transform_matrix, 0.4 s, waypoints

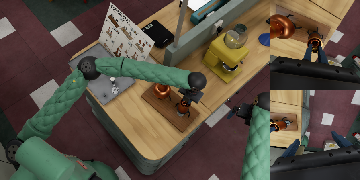R 639 -651 341, 0 0 -100, 0 -100 0, 110. L 688 -394 210, 0 0 -100, -17 -99 0, 20. Camera 148 -387 1291, 39 22 -90, 47 -88 -1
right matrix: 1.000 0.000 -0.002 0.639 0.000 -1.000 0.000 -0.651 -0.002 0.000 -1.000 0.341; gripper: 0.110
left matrix: 0.986 -0.168 0.001 0.688 -0.168 -0.986 0.001 -0.394 0.000 -0.001 -1.000 0.210; gripper: 0.020

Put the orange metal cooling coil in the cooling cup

right matrix: 1.000 0.001 -0.002 0.639 0.001 -1.000 -0.003 -0.652 -0.002 0.003 -1.000 0.341
left matrix: 0.985 -0.170 0.001 0.689 -0.170 -0.985 0.003 -0.395 0.000 -0.004 -1.000 0.207; gripper: 0.030
